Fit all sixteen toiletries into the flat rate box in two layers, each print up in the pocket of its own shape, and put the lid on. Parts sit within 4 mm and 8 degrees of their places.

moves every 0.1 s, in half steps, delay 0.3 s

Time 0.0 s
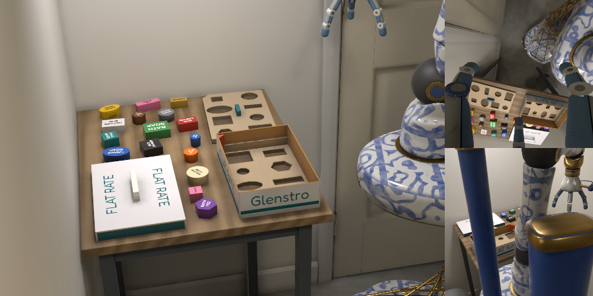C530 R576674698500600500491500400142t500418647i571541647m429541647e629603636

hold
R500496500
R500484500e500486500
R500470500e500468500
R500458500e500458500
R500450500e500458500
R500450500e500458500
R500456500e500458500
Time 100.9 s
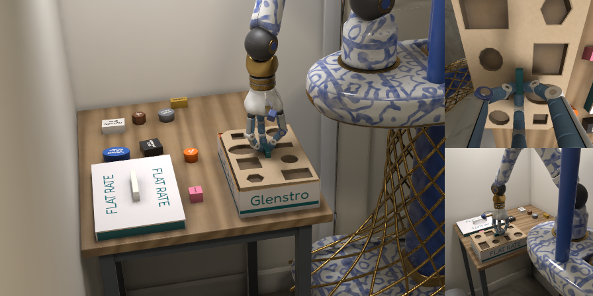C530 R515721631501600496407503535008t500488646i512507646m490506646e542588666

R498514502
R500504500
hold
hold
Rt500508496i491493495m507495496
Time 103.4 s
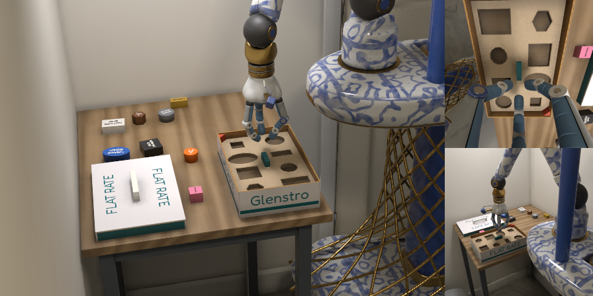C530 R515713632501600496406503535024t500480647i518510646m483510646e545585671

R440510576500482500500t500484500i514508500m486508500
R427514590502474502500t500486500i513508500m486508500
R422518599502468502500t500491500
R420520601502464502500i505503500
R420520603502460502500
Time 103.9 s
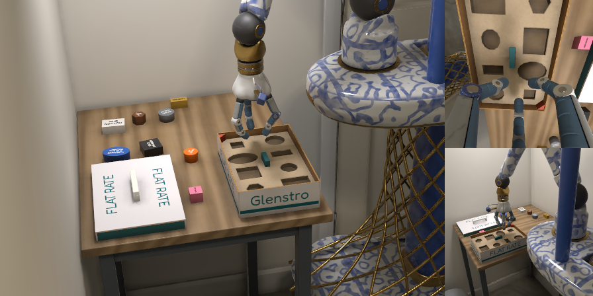C530 R505715644502600496403503525049t500466647i528516646m472516646e539587679

R420522603502458504500
R420522601500458504500
R420522601502458502500
R420522603502458504500
R420522601502460504500e470552572
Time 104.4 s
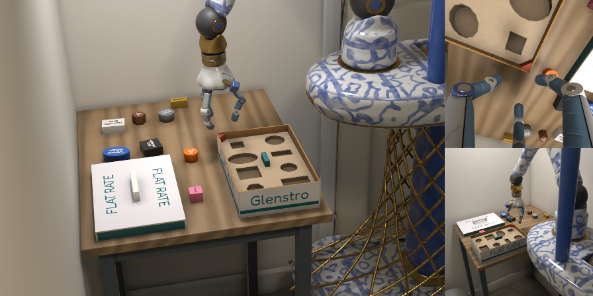C530 R485720669502600498400501493064t500460647i535520646m465520646e529593693

R420522599502464504500
R423522595502468502500
R435520582502474502500
R446518567502482502500
R461512546502490504500
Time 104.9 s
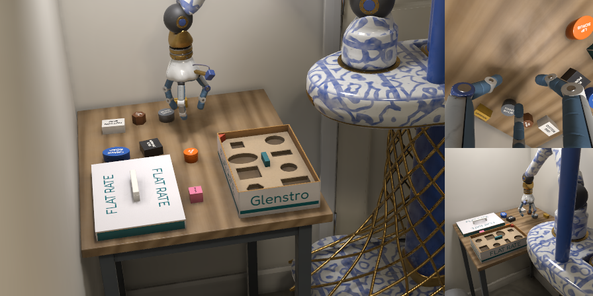C530 R464726696501600499410501457064t500460647i535520646m465520646e520607712

R474508528502494504500
R487504513
R496502504
R500498500500500500500
hold
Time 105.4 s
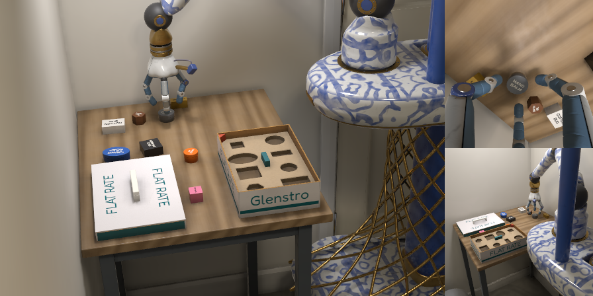C530 R451730713500600500418500443064t500460647i535520646m465520646e515619721

hold
R500522500t500503500i498499500m502499500
R500540500t500505500i496498500m504498500
R498536500t500505500
R500520500t500505500i496498500m504498500
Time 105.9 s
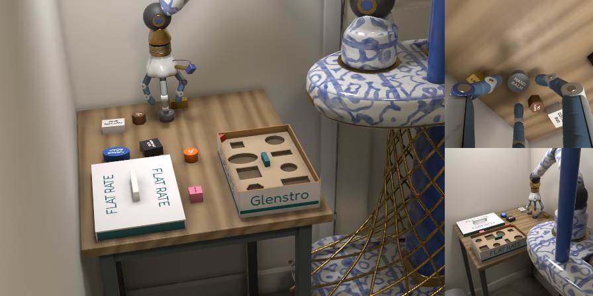C530 R451730713500600500418500443064t500460647i535520646m465520646e515619721

R500508500t500505500i496498500m504498500
Rt500505500i496498500
Rt500505500i496498500m503498500
Rt500505500i496498500m503498500
Rt500505500i496498500m503498500
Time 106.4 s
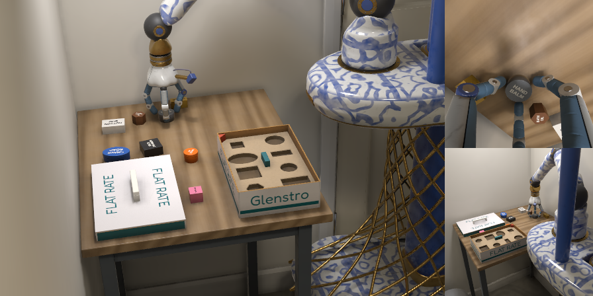C530 R450737714500600500418501443052t500467647i530517646m470518646e513623721

R502496500t500501500i499499500m503498501
R504476498t500501499m500500501
R512454491t500505498i495496498m504498498
R536442470500498500500t500509497i490494496m509495496
R563442448t500510497i488493496m511494496
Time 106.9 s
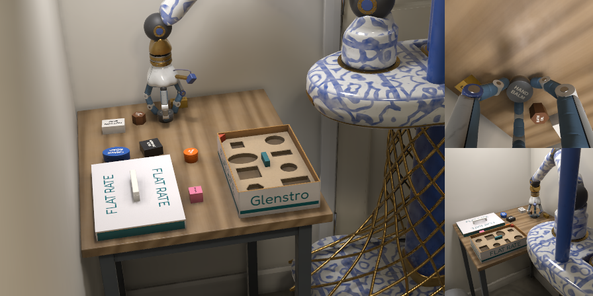C530 R450737714500600500418500443043t500473647i526516647m473516647e513623721

R582450433500496500500
R594460424i489493496
R600470420500496498500e544434465
R601476418500496496500
R601480418500496496500
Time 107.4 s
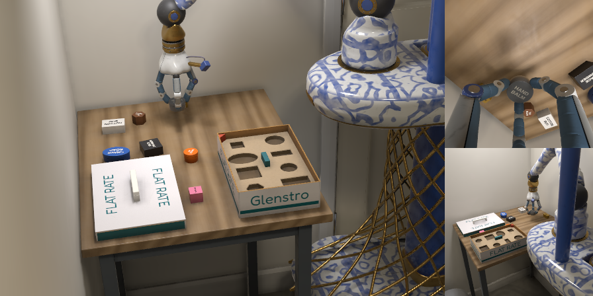C530 R462724703499600500419499441041t500474646i525515646m474515646e521606716

R603482418498496498500
R603486418498496498500
R601488418500496498500
R599492418500494498500
R598494420
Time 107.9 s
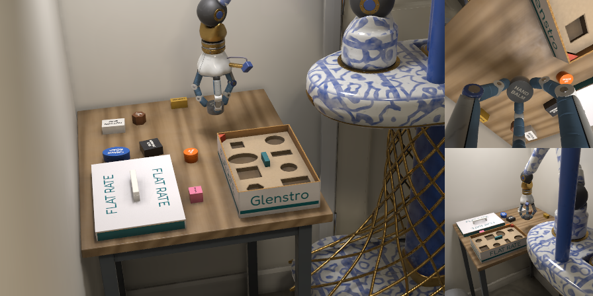C530 R492717679499600500421499439041t500474646i525515646m474515646e536587701

R584498431
R569502444500498496500
R550504461
R533504474
R515502487
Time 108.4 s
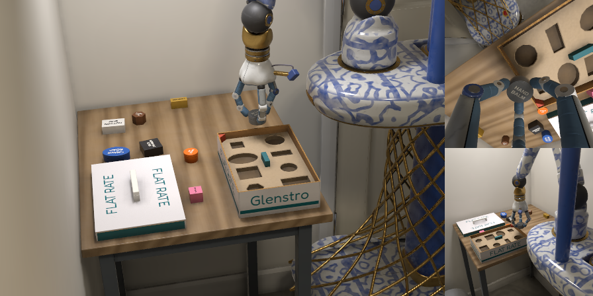C530 R515715661499600500423499436041t500474646i525515646m474515646e544582689

hold
hold
R500500500
R500502500
R502514498508500498500
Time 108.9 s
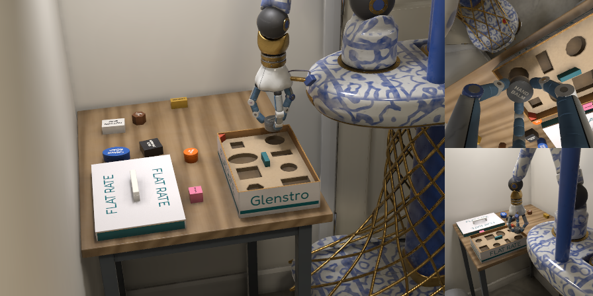C530 R522716655500600500423500436041t500474646i525515646m474515646e546581684

R504526496516500495500
R502528496514500495500
R502522500
R502520502
R502520502
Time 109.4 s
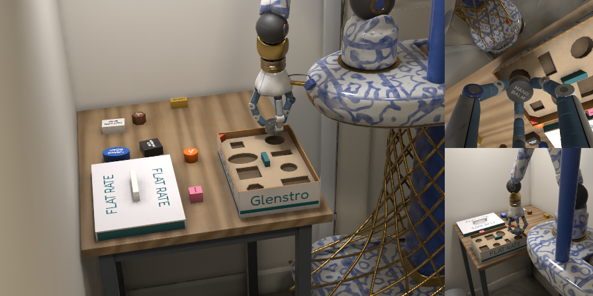C530 R523719654502600506423506436041t500474646i525515646m474515646e542584681

R500520500
R500518500
R500512500
hold
hold
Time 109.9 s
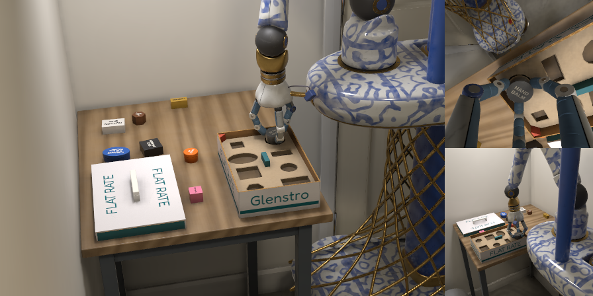C530 R523725654503600508423508436041t500474646i525515646m474515646e538588676

Rt500506498i492495497m508495497
Rt500502499i497498499m503498499
Rt500499500i501500500m500501500
Rt500499500i501501500m499501500
Rt500499500i502501500m499501500
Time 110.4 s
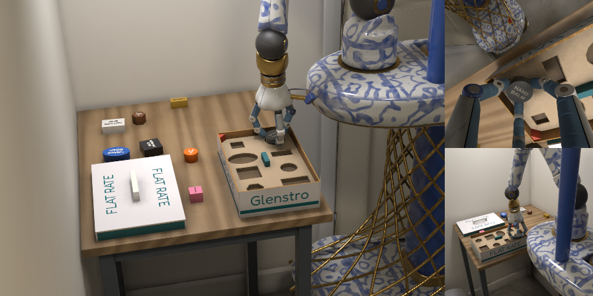C530 R523727654503600508423508436041t500473647i525515646m474515646e537589675

Rt500498500i503502500m498501500
Rt500498500m498502500
Ri503502501m499501500
R500496500i503502501m501500500
R500484500m502499500
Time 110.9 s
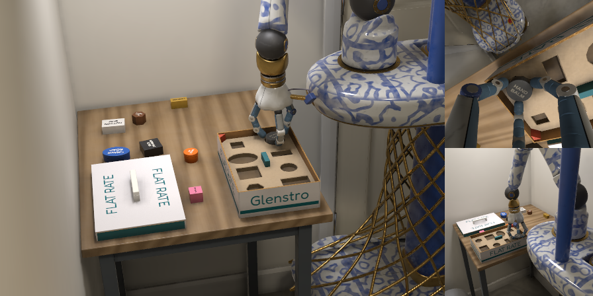C530 R523727654503600508423508436046t500471647i526516646m471516646e537589675

R500468500t500498500i501500500
R500460498i499499500
R500462498t500498500m499500500
R498478498m499500500
R500492500
